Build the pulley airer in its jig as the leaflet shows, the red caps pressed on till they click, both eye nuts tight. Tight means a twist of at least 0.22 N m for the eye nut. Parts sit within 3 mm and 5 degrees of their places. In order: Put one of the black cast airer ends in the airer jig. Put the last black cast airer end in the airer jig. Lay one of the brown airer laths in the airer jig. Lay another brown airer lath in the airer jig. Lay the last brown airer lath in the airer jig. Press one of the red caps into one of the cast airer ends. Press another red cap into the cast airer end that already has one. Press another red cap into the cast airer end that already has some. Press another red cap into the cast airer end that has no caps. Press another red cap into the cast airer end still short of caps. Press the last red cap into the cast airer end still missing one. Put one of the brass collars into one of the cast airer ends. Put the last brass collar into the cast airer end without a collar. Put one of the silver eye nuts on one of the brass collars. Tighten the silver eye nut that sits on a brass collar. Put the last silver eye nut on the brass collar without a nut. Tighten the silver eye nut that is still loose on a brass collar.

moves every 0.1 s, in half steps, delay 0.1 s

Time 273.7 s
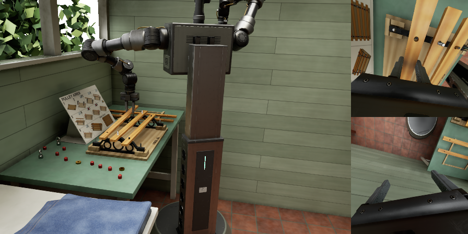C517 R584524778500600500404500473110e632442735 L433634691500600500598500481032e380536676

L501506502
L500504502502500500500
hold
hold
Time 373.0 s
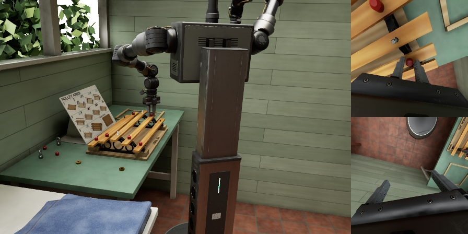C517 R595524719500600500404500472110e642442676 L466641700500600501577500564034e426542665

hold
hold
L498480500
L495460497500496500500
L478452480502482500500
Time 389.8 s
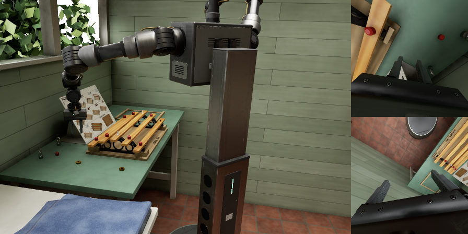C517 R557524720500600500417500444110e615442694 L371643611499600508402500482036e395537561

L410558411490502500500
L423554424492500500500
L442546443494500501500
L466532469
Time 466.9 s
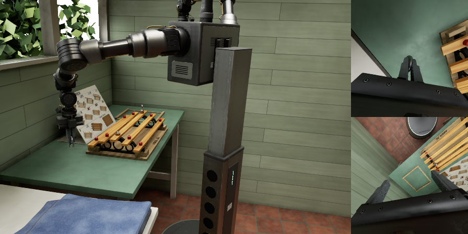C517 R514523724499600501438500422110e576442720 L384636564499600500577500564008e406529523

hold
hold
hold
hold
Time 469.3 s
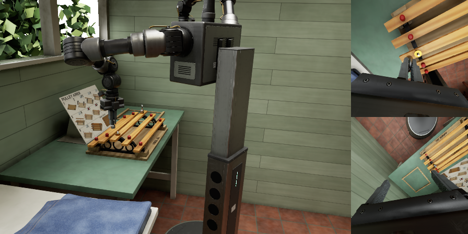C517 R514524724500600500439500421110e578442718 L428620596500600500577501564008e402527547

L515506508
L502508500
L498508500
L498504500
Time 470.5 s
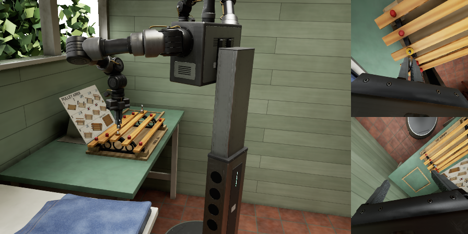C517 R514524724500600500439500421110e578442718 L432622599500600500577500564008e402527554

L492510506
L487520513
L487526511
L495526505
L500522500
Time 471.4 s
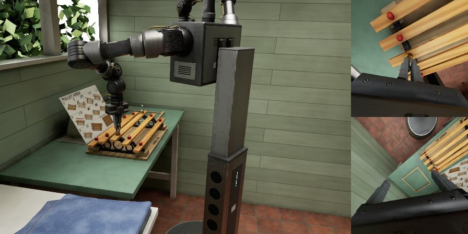C517 R514524724500600500439500421110e578442718 L431629601500600500577500564008e403532555

hold
hold
L500502498
L500506498500508500500
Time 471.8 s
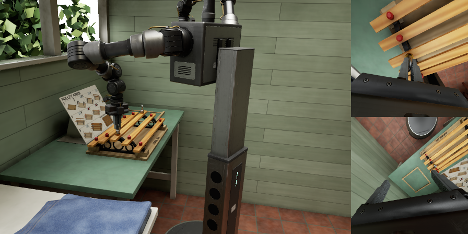C517 R514524724500600500439500421110e578442718 L431629601500600500577500564008e403532555

L502506499500548500500
L502506499500592500500e500496508
L502506499500620500500
L502506499500626500500
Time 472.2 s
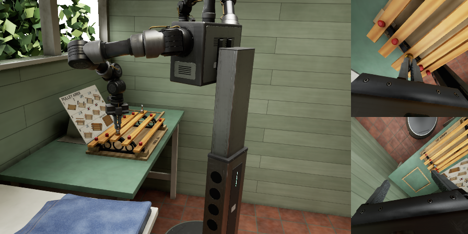C517 R514524724500600500439500421110e578442718 L431629601500600500595500531008e403531555

L500506498500628500500
L501506496500630500500e499492506
L499506496500630500500
L499506496500630500500
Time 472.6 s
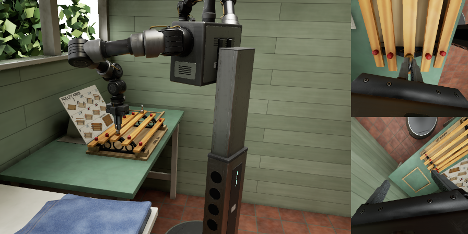C517 R514524724500600500439500421110e578442718 L431629601500600500587500451008e402530556

L499506496500628502500
L499506498500620502500e498492508
L497506497500582500500
hold
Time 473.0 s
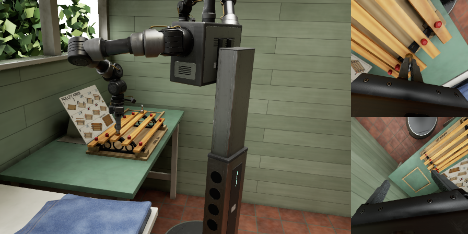C517 R514524724500600500439500421110e578442718 L432629600500600500525500403008e402528557

hold
hold
L498500500
hold
hold
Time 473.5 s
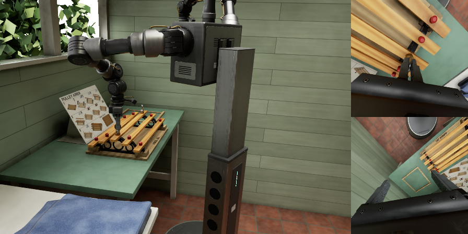C517 R514524724500600500439500421110e578442718 L432629600500600500517500402008e402528557

hold
L500500500
hold
hold
hold
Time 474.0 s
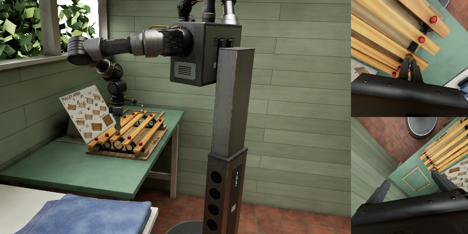C517 R514524724500600500439500421110e578442718 L432629600500600500517500402008e402528557

L500500500500500500534
hold
hold
hold
hold
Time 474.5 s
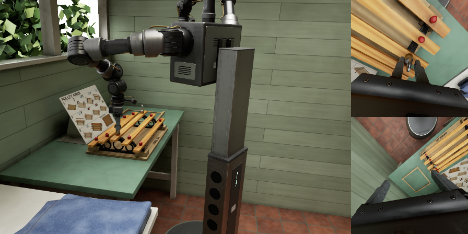C517 R514524724500600500439500421110e578442718 L432629600500600500517500402035e402528558

hold
hold
L489496504
L471488512
L456486520500492500500
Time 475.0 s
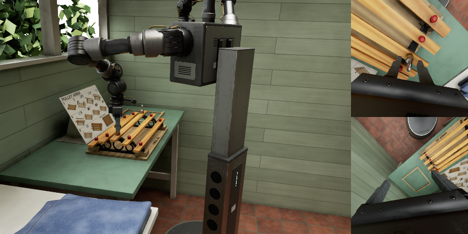C517 R514524724500600500439500421110e578442718 L431629601500600500517500402042e402527557

L456490522500478500500
L465498525500466500500
L481500528500460500500
L497502532500460500500
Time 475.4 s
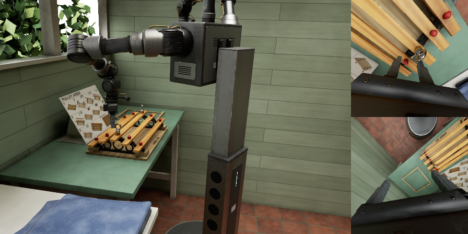C517 R514524724500600500439500421110e578442718 L423627605500600500532500405043e402525557

L513502534500460500500
L525504526500460500500
L535502519500460500500
L536502504502460500500
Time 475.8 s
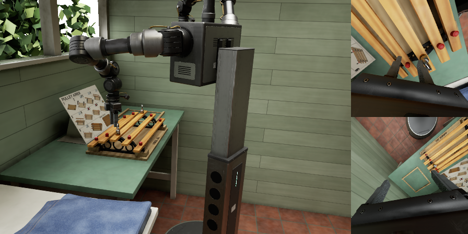C517 R514524724500600500439500421110e578442718 L425628610500600500556500417042e402527563

L529500488501460502500
L521502470500460500500
L510500457500460500500
L496500448500460498500e499496452
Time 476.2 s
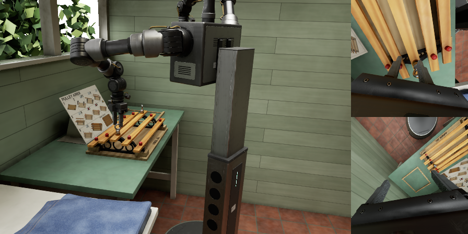C517 R514525725500600500439500421110e578442718 L430628608499600500576501434041e403529563

L482502446500460500500
L469502449498460500500
L461500458498460500500
L458500476500460500500
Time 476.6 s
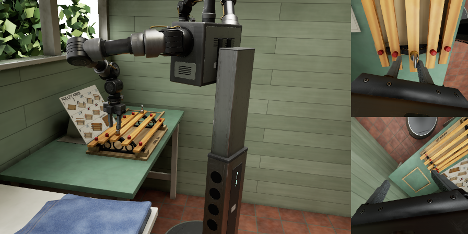C517 R515524725500600500439500421110e578442718 L426628599500600500590500457043e402528554

L459500492500460500500
L468500513500460500500
L481500528500460500500
L496500536500460500500
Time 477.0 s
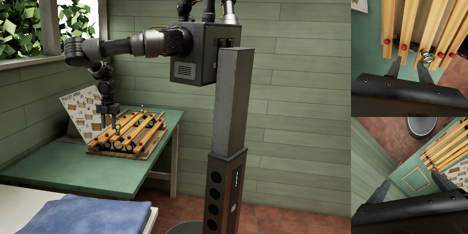C517 R514524724500600500439500421110e578442718 L420628598500600500598500482042e402528548

L509498539500460500500
L519500531500460500500
L530502520500462500500
L536502502500460500500
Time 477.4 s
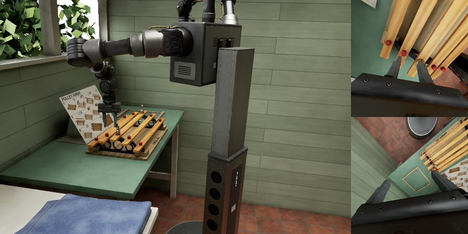C517 R514524724500600500439500421110e578442718 L421628604500600500600500509042e402529554

L541502485500460500500
L536502468500460500500
L531500454500462500500e502502467
L521500447500460500500e502500457
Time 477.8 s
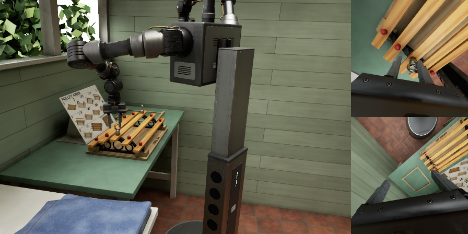C517 R514525725500600500439500421110e578442718 L427628602500600500594500534042e403531554

L511500443500460500500e503498451
L497500452500460500500
L484500463498462500500
L472502481498460500500
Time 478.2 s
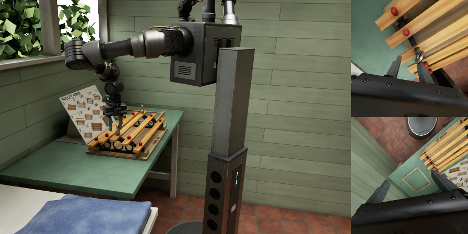C517 R514524724500600500439500421110e578442718 L429628592500600500582500558043e403531546

L464500498500460500500
L466500514500460500500
L471500526500460500500
L484500533500460500500
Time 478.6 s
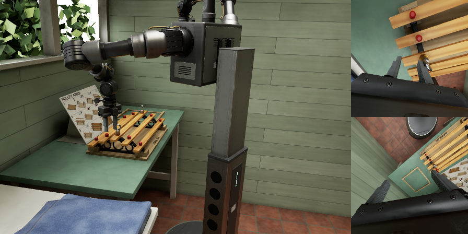C517 R514524724500600500439500421110e578442718 L423628592500600500564500577042e404531542

L500500533500460500500
L517500531500462500500
L534500522500460500500
L546500513502460500500
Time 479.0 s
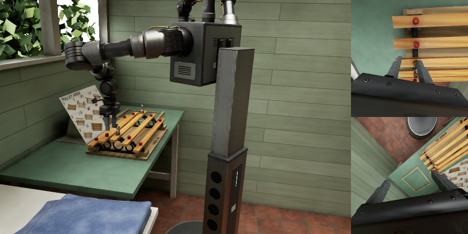C517 R514524724500600500439500421110e578442718 L423628597500600499541500591041e403532547

L553500500502460500500e500508516
L557500487500462500500
L554500474498462500500
L539500466500462500500
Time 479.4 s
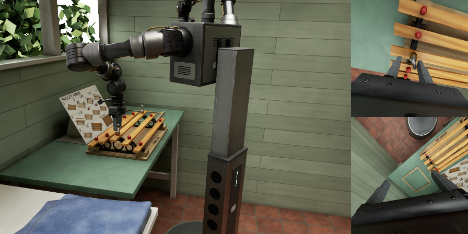C517 R514525725500600500439500421110e578442718 L433628597500600500516500599042e403533551

L521500464500460498500
L500502465500460498500
L483502469499460498500
L470500480500462500500
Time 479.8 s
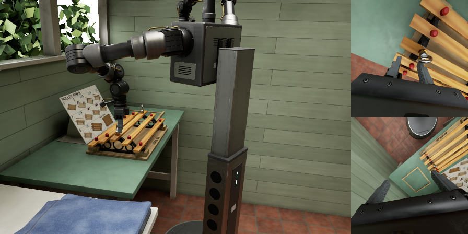C517 R514524724500600500439500421110e578442718 L436629591500600500489500599043e404535546

L463500493500460500500
L463500508500460500500
L471500520500460500500
L486500532500460500500
